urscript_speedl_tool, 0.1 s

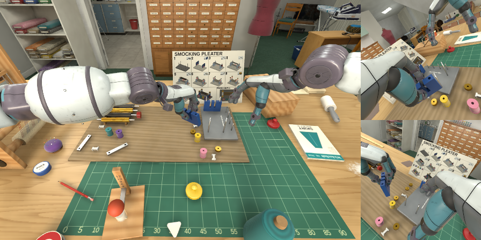R 230 365 475, -30 95 -6, -26 -2 97, 109, tips 21 -7 153, 34 123 155, 10 123 155. L 34 414 513, 25 96 15, -66 28 -70, 9, tips 22 -43 153, 33 -73 154, 8 -72 154. Base. Head 0 41. Camera 584, 0 66 75, 100 0 0

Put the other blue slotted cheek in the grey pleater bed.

speedl(in_tool([-0.203, -0.079, -0.067, 0.03, -0.53, -0.04]), a=5) # right
rq_move(21) # right
set_thumb([0.000, 0.000, 0.000]) # right
set_index([0.000, 0.000, 0.000]) # right
set_middle([0.000, 0.000, 0.000]) # right
speedl(in_tool([0.074, -0.103, 0.009, -0.21, -0.16, -0.62]), a=5) # left
rq_move(255) # left
set_thumb([0.000, 0.000, 0.000]) # left
set_index([0.000, 0.000, 0.000]) # left
set_middle([0.000, 0.000, 0.000]) # left
set_base([0.000, 0.000, 0.00])
set_head([0.00, 0.00])
